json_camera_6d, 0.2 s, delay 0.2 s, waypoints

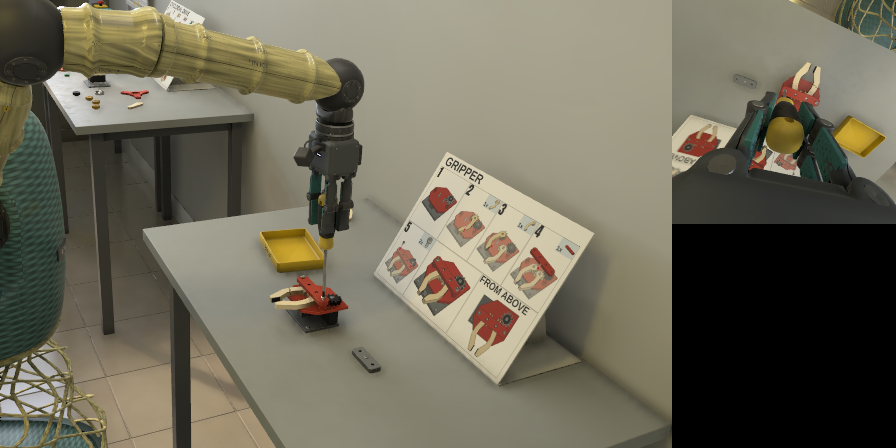R -13 -12 1328, -6 91 40, -52 -38 77, 31. Base. Camera 769, 7 -91 -41
{"arm": {"position": [-0.013, -0.012, 1.328], "rotation": [-0.853, 0.158, -0.497, -0.518, -0.375, 0.769], "gripper": 0.031}, "base": [0.000, 0.000, 0.000]}

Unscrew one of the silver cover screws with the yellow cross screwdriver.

{"arm": {"position": [-0.011, -0.010, 1.330], "rotation": [-0.095, 0.405, -0.909, -0.994, -0.095, 0.062], "gripper": 0.001}, "base": [0.000, 0.000, 0.001]}
